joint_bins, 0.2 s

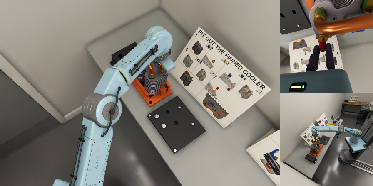R joints -11 61 -45 48 10 87 -7, 764 -73 245, 14 -11 -98, 63 78 0, 18. Torso joints 577. Base. Camera 233 -139 1081, 40 12 -91, 30 -95 0

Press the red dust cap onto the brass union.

128 128 128 130 129 125 129 0 128 128 128 128
